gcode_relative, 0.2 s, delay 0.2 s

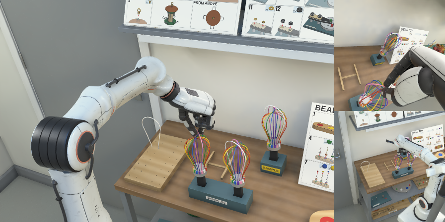R 544 -189 278, 2 3 -100, 37 -93 -3, 0, tips 22 53 177, 24 77 179, 9 62 97, -14 58 86, -31 57 79. Base. Camera -477 -362 1098, 79 21 -57, 15 -98 -14

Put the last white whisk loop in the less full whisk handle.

G91 G1 X0.0 Y0.0 Z0.0 A0.0 B0.0 C0.0 S3.5
M100 (index) -0.1 -1.2 -0.2
M100 (middle) 0.0 -1.0 4.2
M100 (ring) 0.0 -2.0 3.3
M100 (little) 0.6 -1.0 3.6
